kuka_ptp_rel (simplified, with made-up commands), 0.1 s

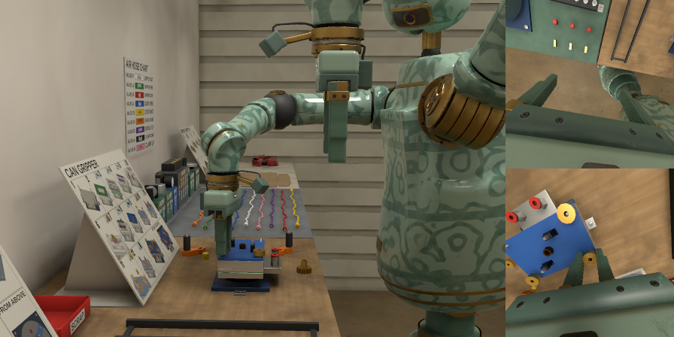R joints 96 0 -104 76 -113 91 58, 470 49 92, 0 0 -100, 16 99 0, 22. L joints 28 142 -20 127 160 -85 35, 275 413 325, 0 0 -100, 0 -100 0, 110. Torso joints 353. Base. Camera 324 1140 384, 8 -99 -12, -100 -8 0

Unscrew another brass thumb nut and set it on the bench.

R: PTP_REL {A1 0.71, A2 -0.19, A3 -0.98, A4 0.14, A5 1.11, A6 -0.91, A7 -11.06}
R: GRIP(0.2)
